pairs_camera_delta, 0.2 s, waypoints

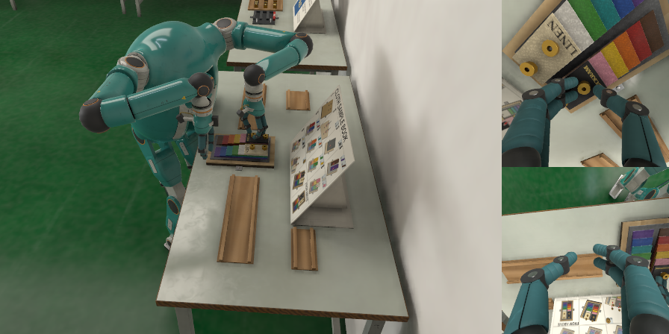R -144 -52 1334, 0 77 64, 11 -64 76, 23, tips 0 -21 145, 12 19 146, -12 20 147. L 9 -130 1559, -1 77 64, -72 -45 53, 22, tips 0 20 145, 12 -19 146, -12 -19 146. Base. Camera 1813, 1 -77 -64

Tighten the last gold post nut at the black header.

R: position x=+0 y=+0 z=+0 grip=+1 thumb thumb_x=+0 thumb_y=+0 thumb_z=+0 index index_x=+0 index_y=+1 index_z=+0 middle middle_x=+0 middle_y=+0 middle_z=+0 | L: rotation rx=+0.2 ry=-19.2 rz=-16.0 grip=+1 thumb thumb_x=+0 thumb_y=+0 thumb_z=+0 index index_x=+0 index_y=+0 index_z=+0 middle middle_x=+0 middle_y=+0 middle_z=+0 | base forward=+0 left=+0 turn_left=+0.0
